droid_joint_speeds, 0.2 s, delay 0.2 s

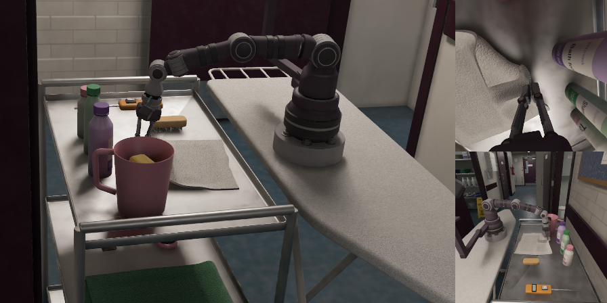R joints 8 82 7 33 12 54 -101, 401 -55 893, 17 -3 -99, 98 -12 17, 3. Camera 759 1489 1677, -31 -84 -44, -95 30 9

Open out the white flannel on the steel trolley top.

[0.00, 0.00, 0.00, 0.00, -0.01, 0.00, 0.01, 1.00]
